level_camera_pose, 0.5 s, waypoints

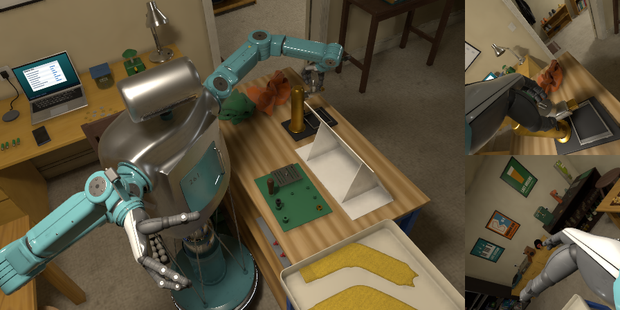R -145 581 318, 99 0 -16, -15 29 -94, 96, tips 15 -12 123, 21 106 124, 4 106 125. L 239 985 1286, 1 100 0, 59 0 -81, 44, tips 15 -17 124, 23 -77 125, 7 -76 125. Base. Camera 1223, -8 73 68, 99 11 0
R464645329599500484485529406096t500500500i500500500m500500500 L560746572501600500559500419044t500500500i500500500m500500500 B500500500

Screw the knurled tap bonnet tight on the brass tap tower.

L560746572501600499594499465045
